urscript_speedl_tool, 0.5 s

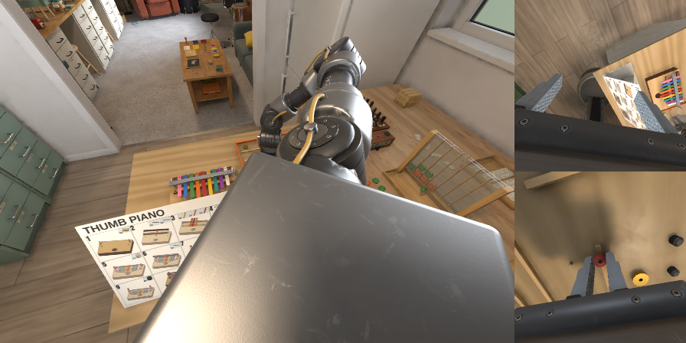R 48 685 523, 0 100 0, 25 0 -97, 19. L -569 217 59, 0 100 0, 41 0 91, 110. Head -66 52. Camera 1496, 0 79 62, 100 0 0

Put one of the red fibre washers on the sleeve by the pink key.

speedl(in_tool([-0.093, -0.006, -0.134, 0.00, 0.00, 0.00]), a=5) # right
rq_move(254) # right
speedl(in_tool([0.000, 0.000, 0.000, 0.00, 0.00, 0.00]), a=5) # left
rq_move(0) # left
set_head([0.00, 0.00])
